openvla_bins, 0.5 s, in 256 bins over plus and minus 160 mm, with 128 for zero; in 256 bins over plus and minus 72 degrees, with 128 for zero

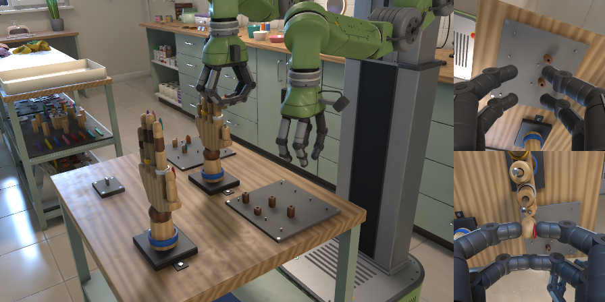R 1 -100 873, 4 91 40, 88 -23 42, 10, tips 19 -13 131, 18 13 131, -18 6 127, -18 -5 127. L 156 8 828, 5 91 41, -66 33 -67, 25, tips 19 21 147, 18 -21 147, -18 -21 146, -18 21 147. Base. Camera 1269, -5 -91 -40

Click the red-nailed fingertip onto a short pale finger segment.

131 148 137 126 124 130 0 128 128 128 128 128 128 128 128 128 128 128 128 128 128 128 128 128 128 52 128 128 128 128 128 128 128 128 128 128 128 128 128 128 128
